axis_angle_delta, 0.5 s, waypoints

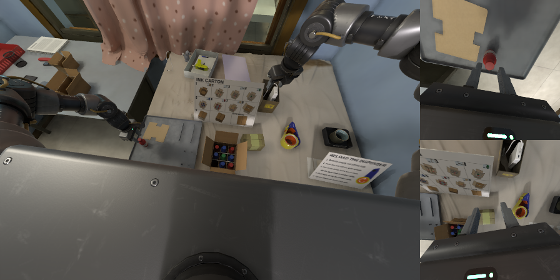R 644 -220 390, 26 0 -97, 31 -95 8, 46. L 405 481 126, 0 0 -100, -100 1 0, 36. Base. Camera 109 8 874, 41 6 -91, 14 -99 0

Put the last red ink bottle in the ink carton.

right position: 0.1 0.0 0.0; rotation: 0.85 0.53 0.01 0.3
left position: 0.2 -0.1 -2.7; rotation: -0.04 0.24 -0.97 0.4; gripper: 3.6
base: 0.0 0.0 0.0
